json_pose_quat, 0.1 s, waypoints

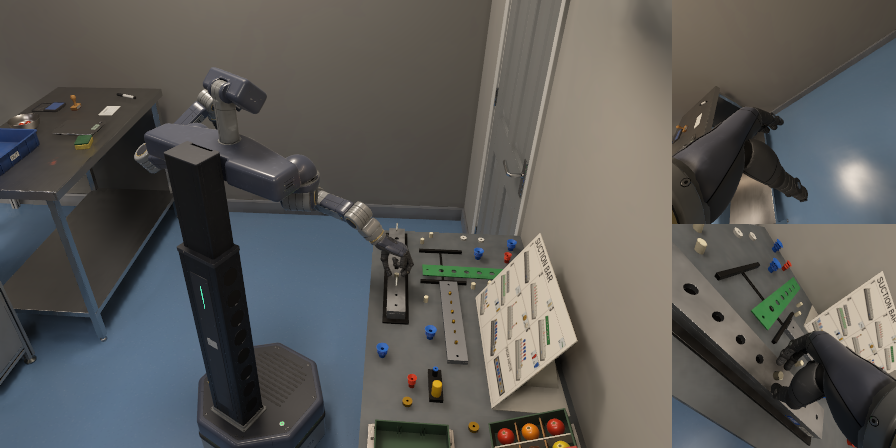R 239 -465 906, -16 -17 -97, 59 -81 4, 28, tips 15 25 124, 24 68 125, 7 68 125, -10 40 62, -22 40 56. L 426 451 1072, 0 -1 -100, -82 -57 0, 96, tips 15 12 123, 21 -106 124, 4 -106 125, -13 -107 122, -28 -104 102. Base. Camera -975 -1102 2023, 67 48 -56, 57 -82 -2
{"right": {"position": [0.239, -0.465, 0.906], "rotation": [0.057, 0.945, 0.305, -0.104], "gripper": 0.028, "thumb": [0.015, 0.025, 0.124], "index": [0.024, 0.068, 0.125], "middle": [0.007, 0.068, 0.125], "ring": [-0.010, 0.040, 0.062], "little": [-0.022, 0.040, 0.056]}, "left": {"position": [0.426, 0.451, 1.072], "rotation": [0.002, 0.886, -0.464, 0.001], "gripper": 0.096, "thumb": [0.015, 0.012, 0.123], "index": [0.021, -0.106, 0.124], "middle": [0.004, -0.106, 0.125], "ring": [-0.013, -0.107, 0.122], "little": [-0.028, -0.104, 0.102]}, "base": [0.000, 0.000, 0.000]}

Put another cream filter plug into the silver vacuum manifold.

{"right": {"position": [0.263, -0.463, 0.930], "gripper": 0.027, "ring": [-0.010, 0.040, 0.065], "little": [-0.021, 0.039, 0.059]}, "left": {"position": [0.426, 0.450, 1.072]}, "base": [0.000, 0.001, 0.001]}
